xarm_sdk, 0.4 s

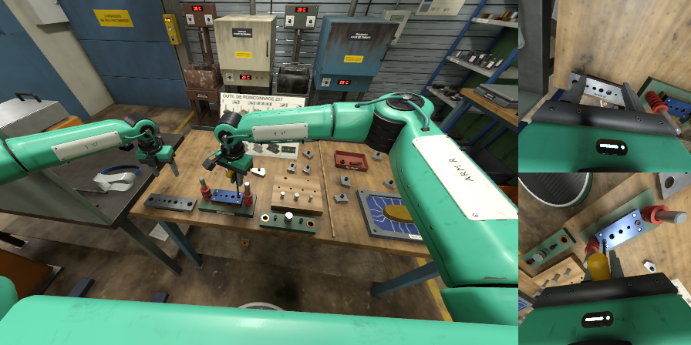R 533 105 154, -1 1 -100, 42 91 0, 19. L 592 398 115, -1 0 -100, 8 -100 0, 68. Base. Head 3 46. Camera 136 7 611, 69 3 -72, 5 -100 0
right.set_servo_cartesian([533.1, 105.4, 153.5, 179.7, -0.8, 155.1])
right.set_gripper_position(144)
left.set_servo_cartesian([592.3, 398.0, 114.5, 179.9, 0.4, 4.5])
left.set_gripper_position(523)
base.move(0.0, 0.0, 0.0)
head.move(2.9, 45.7)

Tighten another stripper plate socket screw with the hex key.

right.set_servo_cartesian([532.5, 105.5, 163.6, 179.7, -0.3, 187.4])
right.set_gripper_position(87)
head.move(3.0, 45.7)
